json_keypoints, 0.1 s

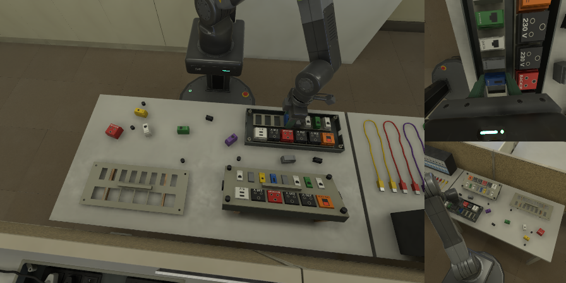R 416 314 753, 1 0 -100, 100 0 1, 44. Base. Camera 843 76 1430, -41 -6 -91, -10 99 -2
{"arm": {"points": [415.5, 313.9, 873.0, 384.4, 314.3, 752.8, 448.1, 314.5, 753.2]}, "base": [0.0, 0.0, 0.000]}

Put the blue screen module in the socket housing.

{"arm": {"points": [416.2, 313.4, 870.3, 391.0, 313.8, 750.2, 442.8, 314.0, 750.4]}, "base": [0.0, -0.1, 0.000]}
